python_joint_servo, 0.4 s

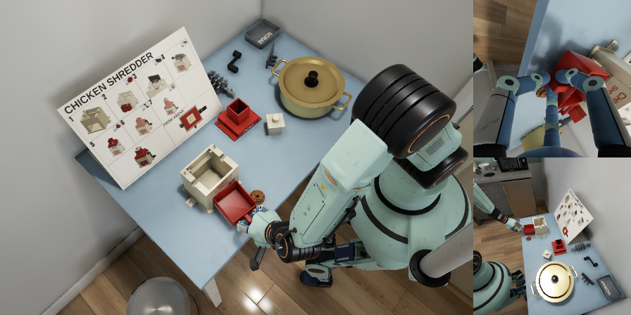R joints -45 26 131 -74 42 150, 348 170 43, 44 -36 -82, 65 -51 57, 10, tips 0 -12 145, 12 7 146, -12 7 146. Torso joints 280. Base. Camera 318 470 961, 11 -47 -88, -98 -21 0
arm.servo_j([-0.781, 0.447, 2.282, -1.291, 0.726, 2.620])
arm.gripper.move(0.010)
arm.move_thumb(0.000, -0.012, 0.145)
arm.move_index(0.012, 0.007, 0.146)
arm.move_middle(-0.012, 0.007, 0.146)
torso.move(0.280)
base.move(0.000, 0.000, 0.000)

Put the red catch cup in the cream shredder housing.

arm.servo_j([-0.757, 0.455, 2.271, -1.316, 0.719, 2.623])
arm.gripper.move(0.000)
arm.move_thumb(0.000, -0.001, 0.139)
arm.move_index(-0.012, -0.002, 0.130)
arm.move_middle(0.012, 0.000, 0.131)
